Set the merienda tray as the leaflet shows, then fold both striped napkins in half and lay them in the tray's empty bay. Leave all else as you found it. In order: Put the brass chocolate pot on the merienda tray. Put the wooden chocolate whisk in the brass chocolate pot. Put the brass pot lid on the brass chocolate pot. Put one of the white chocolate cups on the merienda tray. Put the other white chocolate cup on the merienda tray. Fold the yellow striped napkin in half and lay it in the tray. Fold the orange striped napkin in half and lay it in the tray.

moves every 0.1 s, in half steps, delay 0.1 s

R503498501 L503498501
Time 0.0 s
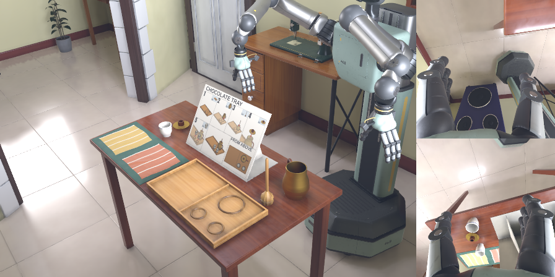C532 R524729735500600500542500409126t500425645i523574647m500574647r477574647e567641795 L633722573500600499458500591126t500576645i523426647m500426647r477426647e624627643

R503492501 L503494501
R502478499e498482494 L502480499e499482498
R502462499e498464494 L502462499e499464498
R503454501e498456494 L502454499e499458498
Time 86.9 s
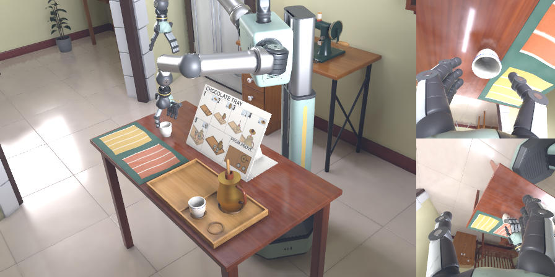C532 R424700800493598484593500463126t500425645i523574647m500574647r477574647e496628846 L428756712487599510440500420086t500553645i523449647m500449647r477449647e472661642

L502500499
L502508499
L501520497t500499500i500502500m500501500r500501500
L501532497t500497500r500500499
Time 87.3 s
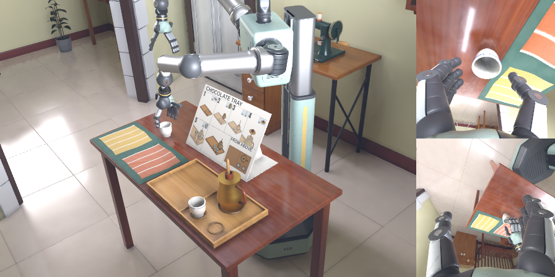C532 R424700800493598484593500463126t500425645i523574647m500574647r477574647e496628846 L428756712486598511440500420086t500553645i523449647m500449647r477449647e472662642

L501536497t500492500i500504500m500503500r500503500
L501532497t500499500i500501500m500502500r500502500
L502524499t500495500i500503500m500503500r500503500
L504512499t500502500i500499500m500501500r500501500
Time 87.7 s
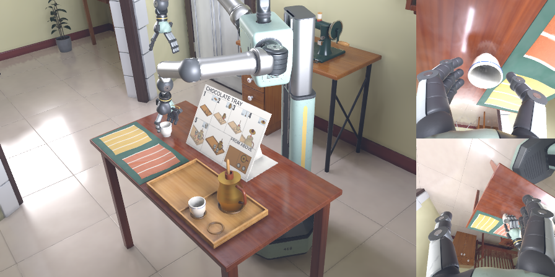C532 R424700800493598484593500463126t500425645i523574647m500574647r477574647e496628846 L427764712486599511440500420080t500549645i523451646m500451647r477450647e471666643

hold
Li500499500m500499500
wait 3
L503498497
L502498495
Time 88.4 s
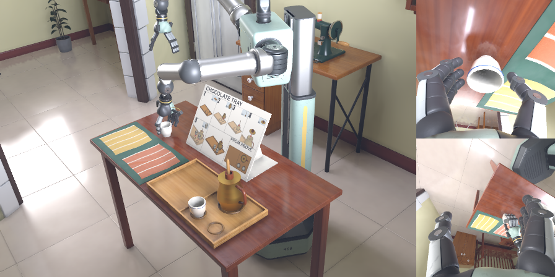C532 R424700800493598484593500463126t500425645i523574647m500574647r477574647e496628846 L427765712486598511440500420081t500550645i523451647m500451647r477451647e471667643

hold
hold
hold
L503498501t500499500i500501500
L503498503t500494500i500503500m500502500r500503500
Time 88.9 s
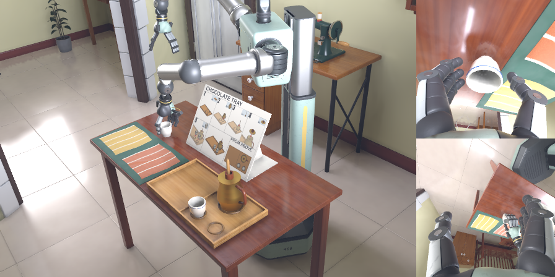C532 R424700800493598484593500463126t500425645i523574647m500574647r477574647e496628846 L427765711486598511440500420081t500550645i523451647m500451647r477451647e471667642

L503500503t500499500i500502500m500501500r500501500
Lt500496500i500504500m500504500r500504500
Lt500494500i500507500m500507500r500507500
Lt500491500i500510500m500510500r500510500
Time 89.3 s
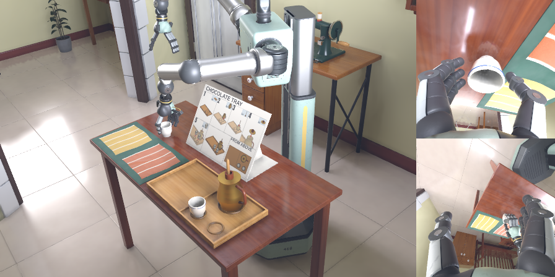C532 R424700800493598484593500463126t500425645i523574647m500574647r477574647e496628846 L427766712486598511440500420076t500547645i523454646m500453647r477454647e471667643

Lt500491500i500511500m500511500r500511500
Lt500492500i500510500m500511500r500510500
Lt500496500i500505500m500505500r500505500
Li500501500m500501500r500501500
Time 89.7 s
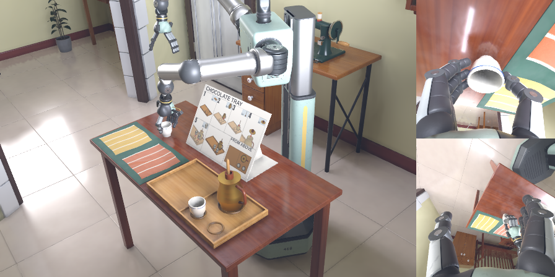C532 R424700800493598484593500463126t500425645i523574647m500574647r477574647e496628846 L427766712486598511440500420057t500539645i523465647m500464647r477465647e471667643

Lt500485497i500506499m500508499r500506499
Lt500472492i500512497m500515497r500513497
Lt500467488i500516496m500519495r500516496
Lt500473491i500510498m500521495r500513497
Lt500475492i500511498m500523495r500514497
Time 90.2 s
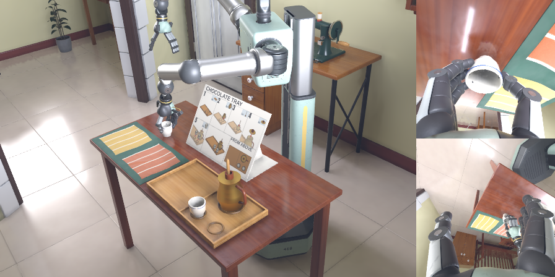C532 R424700800493598484593500463126t500425645i523574647m500574647r477574647e496628846 L427766712486598511440500420053t500533644i523472645m500463647r477469646e471667643

Lt500478495i500509499m500522496r500513498
Lt500480495i500508499m500521496r500512498
Lt500482496i500507499m500519497r500511498
L501494497t500483496i500505499m500517497r500509498
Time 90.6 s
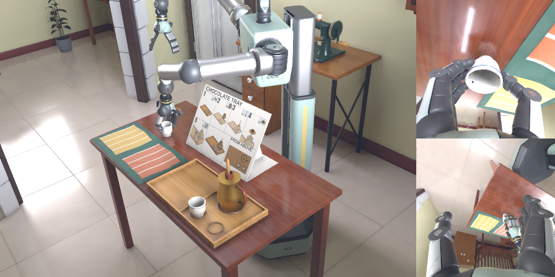C532 R424700800493598484593500463126t500425645i523574647m500574647r477574647e496628846 L427766712486598511440500420053t500534644i523472646m500463647r477470646e471667643

L502480493t500484496r500508498e501484502
L502466484t500485497m500516498r500507499
L502458454i500504499m500516497
L502458422
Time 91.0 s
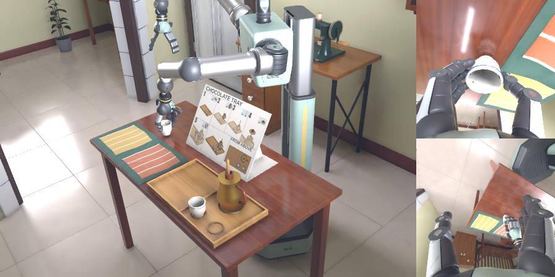C532 R424700800493598484593500463126t500425645i523574647m500574647r477574647e496628846 L427762710486598511440500420053t500535645i523472646m500464647r477470646e472664641

L503468402
L504478393
L502484390e540486431
L502488394e542486436
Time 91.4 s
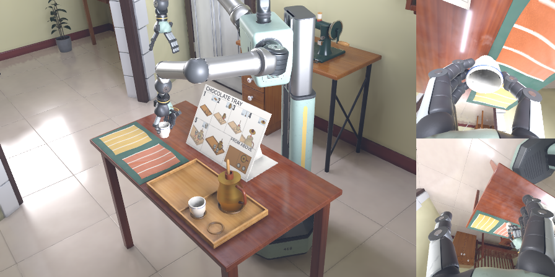C532 R424700800493598484593500463126t500425645i523574647m500574647r477574647e496628846 L427756694486598511440500420053t500535645i523472646m500464647r477470646e479660625

L502490396
L504490393
L502490390
L503490392
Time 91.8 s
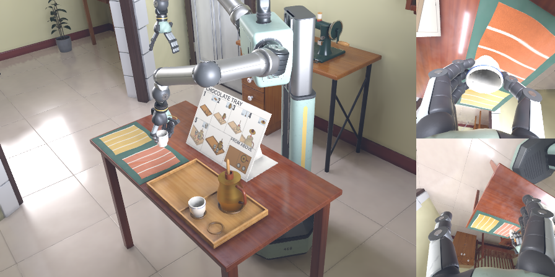C532 R424700800493598484593500463126t500425645i523574647m500574647r477574647e496628846 L427753670486598511440500420053t500535645i523472646m500464647r477470646e489658611

L502490394e540494461
L501490392e540490465
L505490393
L510488393
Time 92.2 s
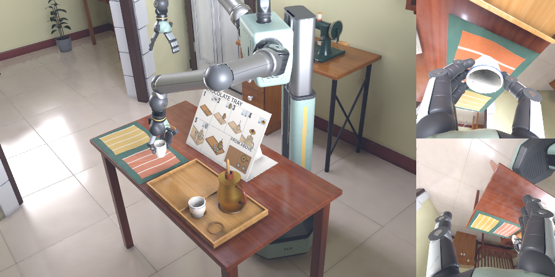C532 R424700800493598484593500463126t500425645i523574647m500574647r477574647e496628846 L426751643486598511440500420053t500535645i523472646m500464647r477470646e499657601

L516488397
L524488396
L530488400
L538486399e547498473
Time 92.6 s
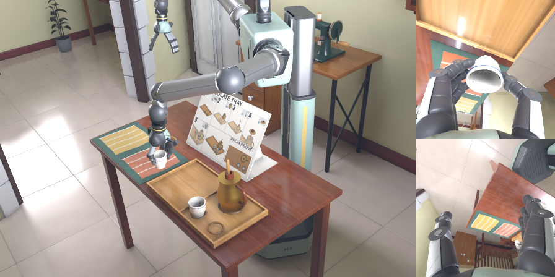C532 R424700800493598484593500463126t500425645i523574647m500574647r477574647e496628846 L429749620487598511440501420053t500535645i523472646m500464647r477470646e509657594

L546486403e550498474
L552486407e551500476
L558486411e551502478
L563486413e554504479
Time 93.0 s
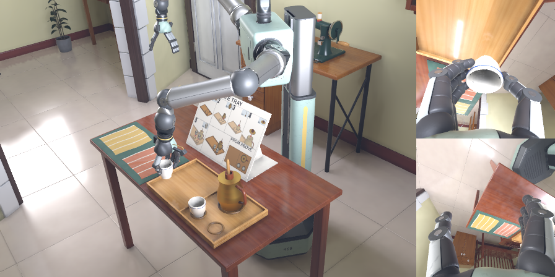C532 R424700800493598484593500463126t500425645i523574647m500574647r477574647e496628846 L437746598486598511440500420053t500535645i523472646m500464647r477470646e521657588

L564486415e553504482
L564486417
L562486418
L564486415
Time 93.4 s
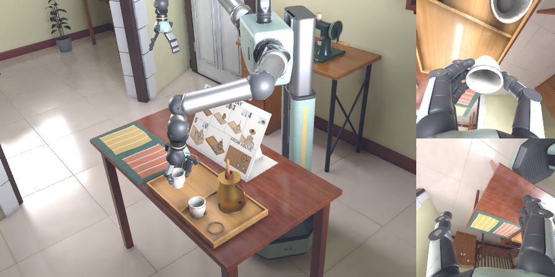C532 R424700800493598484593500463126t500425645i523574647m500574647r477574647e496628846 L451743579486598511440500420053t500535645i523472646m500464647r477470646e533659583

L562484418
L564486417
L562490418
L564494417
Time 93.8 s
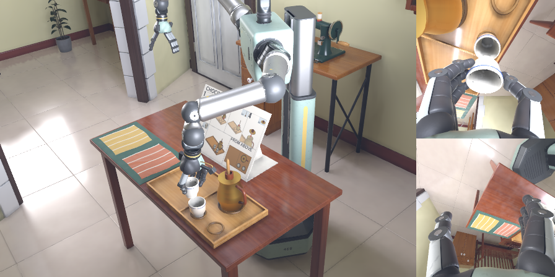C532 R424700800493598484593500463126t500425645i523574647m500574647r477574647e496628846 L464741559486598511440500420053t500535645i523472646m500464647r477470646e542661581

L564508417
L560524423
L548548441
L533564459
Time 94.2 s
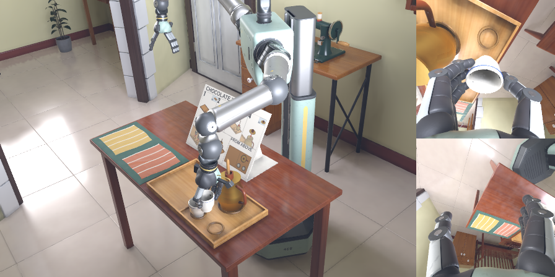C532 R424700800493598484593500463126t500425645i523574647m500574647r477574647e496628846 L477743541486598511440501420053t500535645i523472646m500464647r477470646e542663581

L520560479496500500500
L507540495
L503516501
hold
